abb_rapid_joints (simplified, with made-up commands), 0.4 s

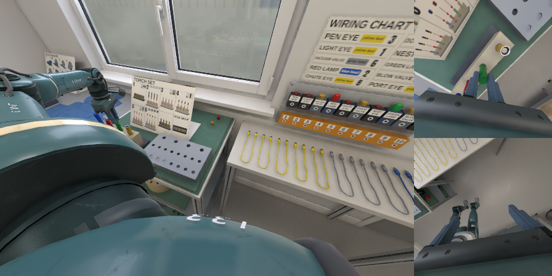R joints -13 131 37 94 -48 102 -153, 381 -336 499, 0 0 -100, 0 -100 0, 110. L joints 39 95 -58 53 -75 77 88, 254 751 172, 0 0 -100, -76 -65 0, 20. Torso joints 452. Base. Head 38 44. Camera 94 50 583, 57 44 -70, 61 -79 0
T_ROB_R: MoveAbsJ [-13.4,131.2,36.9,93.7,-47.9,102.3,-153.0], v10, fine, tool0;
T_ROB_R: g_MoveTo 110.0;
T_ROB_L: MoveAbsJ [38.5,95.3,-58.2,53.4,-74.8,77.2,87.9], v10, fine, tool0;
T_ROB_L: g_MoveTo 19.9;
Set_torso [451.7];
Set_base [0.0,0.0,0.0];
Set_head [37.8,44.1];

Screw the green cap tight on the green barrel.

T_ROB_L: MoveAbsJ [37.9,95.2,-57.7,53.3,-75.2,77.4,35.5], v10, fine, tool0;
T_ROB_L: g_MoveTo 15.0;
Set_base [0.0,-0.1,0.0];
Set_head [37.6,44.0];
